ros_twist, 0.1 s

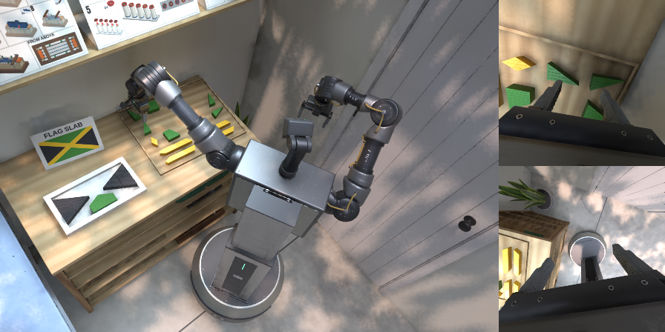R 456 -25 274, 0 0 -100, 0 -100 0, 110. L 245 733 80, 0 0 -100, 51 86 0, 72. Base. Camera -751 62 1574, 54 5 -84, 35 -92 17

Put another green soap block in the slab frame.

right_twist: {linear: {x: 0.000, y: 0.000, z: 0.000}, angular: {x: 0.00, y: 0.00, z: 0.00}}
right_gripper: {position: 0.110}
left_twist: {linear: {x: 0.221, y: 0.004, z: -0.017}, angular: {x: 0.00, y: -0.03, z: -0.14}}
left_gripper: {position: 0.072}
cmd_vel: {linear: {x: 0.000, y: 0.000}, angular: {z: 0.00}}
